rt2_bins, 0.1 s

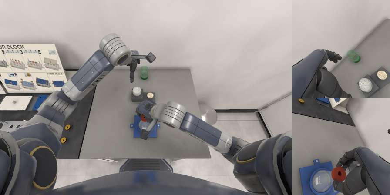R 315 7 134, 0 0 -100, 70 71 0, 30, tips 15 23 124, 24 68 126, 6 67 125, -10 43 56, -22 42 51. L 505 55 257, 0 0 -100, -99 17 0, 96, tips 15 12 123, 23 -106 124, 6 -106 125, -10 -40 66, -21 -39 59. Base. Head 0 60. Camera 100 0 704, 50 0 -87, 0 -100 0

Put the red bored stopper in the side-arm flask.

0 128 128 128 128 128 128 159 128 127 128 128 129 128 128 129 128 128 128 128 128 128 128 128 128 128 128 128 128 0 128 128 128 128 128 128 128 128 128 128 128 128 128 128 128 128 128 128 128 128
